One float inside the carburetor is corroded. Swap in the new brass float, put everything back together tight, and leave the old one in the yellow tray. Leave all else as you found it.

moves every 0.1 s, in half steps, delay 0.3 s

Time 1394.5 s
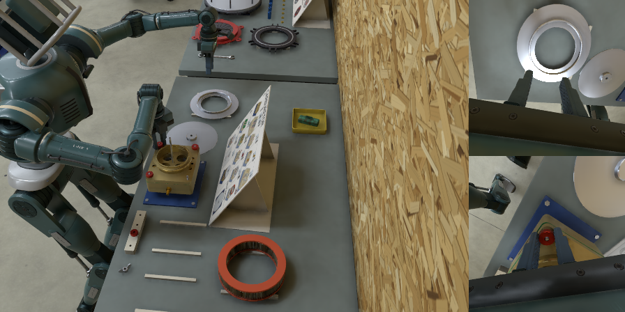C543 R433776554500600501583499555023e425726481 L474768652501599486490486401044e399724675

hold
hold
hold
hold
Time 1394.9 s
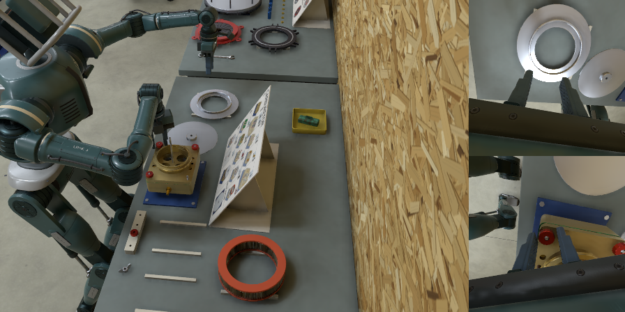C543 R433776554501600501596499528034e425727481 L474768652501599486490486401044e399724675

R500502500
R502502500500498500500
R500502500500490500500
R500500500500476500500
R500500500500452500500
R500500500500430500500
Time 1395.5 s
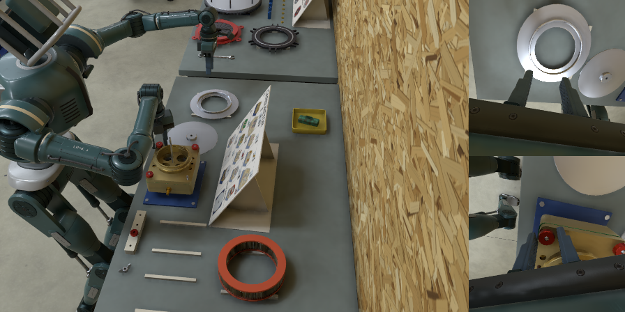C543 R433776554501600501596499528031e425727481 L474768652501599486490486401044e399724675

R500500498500412500500
R500498498500400500500
R500500500500396500500
R500500502500396500500
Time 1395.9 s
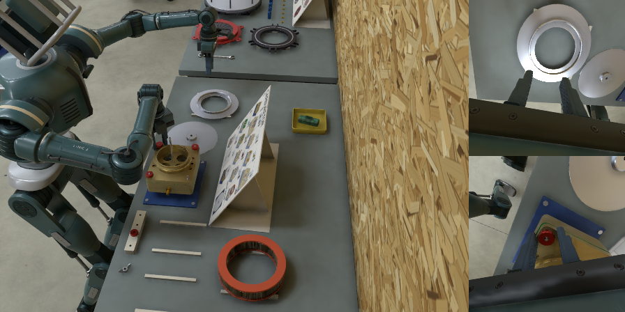C543 R433776554500600501580499559031e425725481 L474768652501599486490486401044e399724675

R500500500500396500500
R500500500500394500500
R500500500500396500500
R500498500500396500500
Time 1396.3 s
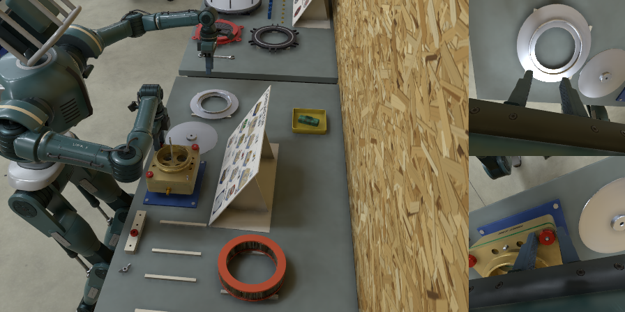C543 R433776555499600501516499599031e426723480 L474768652501599486490486401044e399724675

R500498500500396500500
R500500500500396502500
R498502500500394502500
R500500500500394500500
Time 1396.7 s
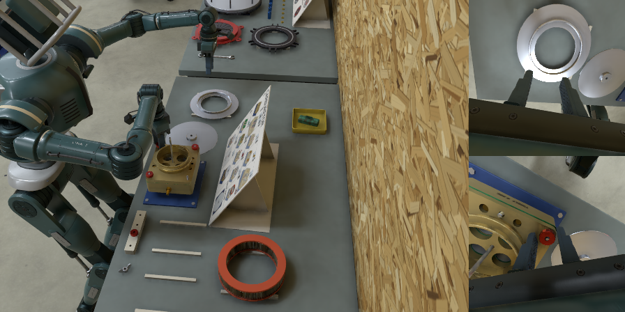C543 R433776556499600500440499580031e426720480 L474768652501599486490486401044e399724675

R500500500500396500500
R500500502500396500500
R500500500500396500500
R500500500500396500500
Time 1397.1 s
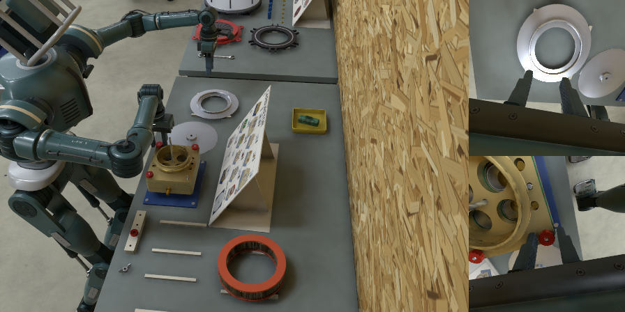C543 R432776556499600499401499512031e426718480 L474768652501599486490486401044e399724675

R500500500500396500500
R500500500500396502500
R500500500500396502500
R502500500500394500500
